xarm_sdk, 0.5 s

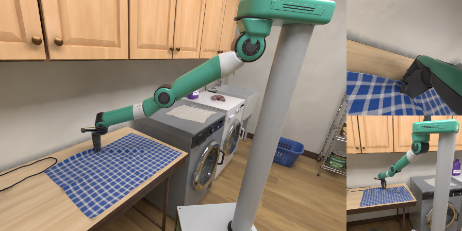R 784 -287 761, 1 1 -100, 34 -94 0, 0, tips 21 44 154, 30 63 155, 7 61 154. Camera 517 780 1393, -17 -92 -35, -99 15 8
arm.set_servo_cartesian([784.0, -287.0, 761.2, -179.8, -0.9, 19.8])
arm.set_gripper_position(0)
arm.move_thumb(21.1, 44.4, 154.3)
arm.move_index(29.8, 62.6, 154.9)
arm.move_middle(6.8, 61.1, 153.7)

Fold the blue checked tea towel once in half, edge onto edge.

arm.set_servo_cartesian([773.8, -278.0, 793.2, -182.2, -0.6, 20.7])
arm.move_thumb(25.7, 81.7, 138.4)
arm.move_index(28.2, 39.1, 144.1)
arm.move_middle(6.6, 52.8, 149.0)
